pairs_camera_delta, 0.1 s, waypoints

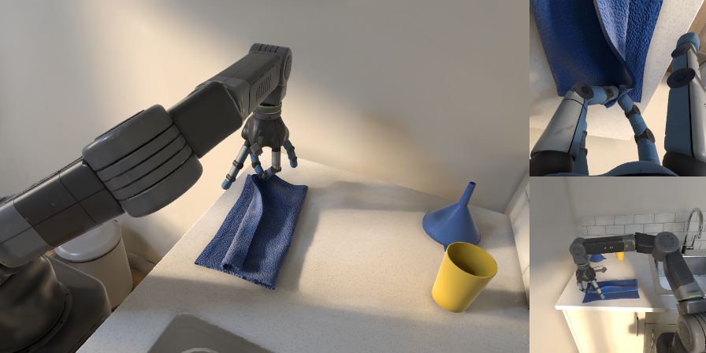R -4 -7 814, -5 82 57, -56 -50 67, 1, tips 0 -9 143, 97 0 142, 3 8 142, -90 0 145. Camera 1414, 5 -82 -57

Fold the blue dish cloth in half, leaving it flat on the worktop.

position x=-4 y=+8 z=+9 rotation rx=-0.3 ry=+4.1 rz=+2.8 grip=-1 thumb thumb_x=+0 thumb_y=-1 thumb_z=-1 index index_x=+12 index_y=+0 index_z=-8 middle middle_x=-3 middle_y=-2 middle_z=-2 ring ring_x=-17 ring_y=+0 ring_z=-10
